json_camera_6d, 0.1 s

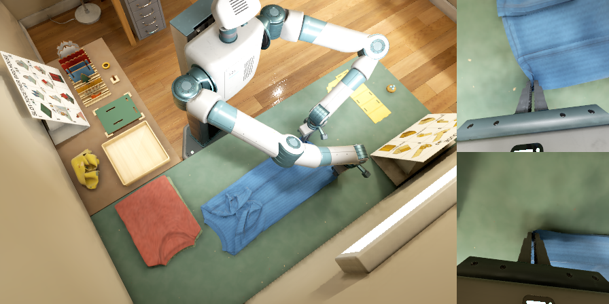R 529 102 1502, 0 36 93, -86 47 -18, 7. L 390 -70 1565, -1 36 93, -86 47 -19, 7. Base. Camera 1452, 1 -35 -94
{"right": {"position": [0.529, 0.102, 1.502], "rotation": [0.505, 0.807, -0.305, -0.863, 0.471, -0.183], "gripper": 0.007}, "left": {"position": [0.390, -0.070, 1.565], "rotation": [0.506, 0.807, -0.304, -0.862, 0.470, -0.188], "gripper": 0.007}, "base": [0.000, 0.000, 0.000]}

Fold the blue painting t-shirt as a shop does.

{"right": {"position": [0.525, 0.105, 1.504], "rotation": [0.506, 0.808, -0.302, -0.863, 0.470, -0.187], "gripper": 0.006}, "left": {"position": [0.387, -0.067, 1.567], "rotation": [0.501, 0.811, -0.302, -0.865, 0.468, -0.181], "gripper": 0.005}, "base": [0.000, 0.000, 0.000]}
